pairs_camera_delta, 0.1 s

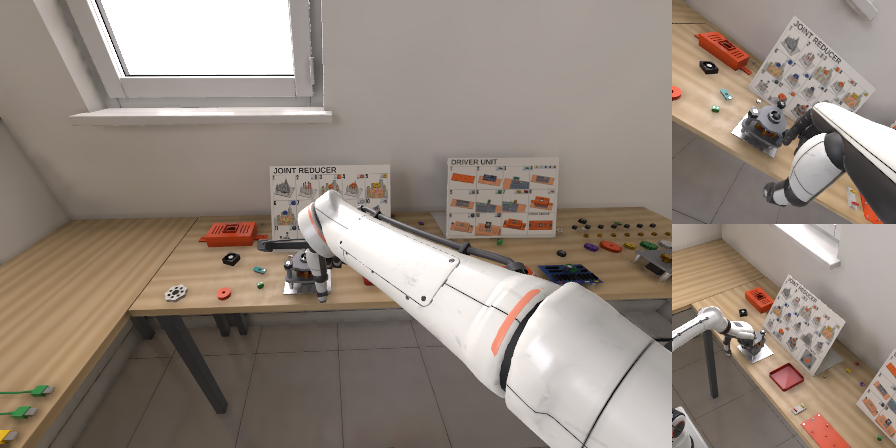R -33 137 643, -1 83 56, -2 -56 83, 53, tips 21 13 177, 21 113 178, 9 62 105, -14 57 94, -30 55 85. Base. Camera 586, 0 -83 -56

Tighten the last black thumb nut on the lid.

position x=-11 y=-1 z=+2 rotation rx=-0.2 ry=-0.8 rz=-0.3 grip=+2 thumb thumb_x=+0 thumb_y=+0 thumb_z=+0 index index_x=+2 index_y=+6 index_z=+1 middle middle_x=+0 middle_y=+0 middle_z=+0 ring ring_x=+0 ring_y=+0 ring_z=+0 little little_x=+0 little_y=-1 little_z=+0
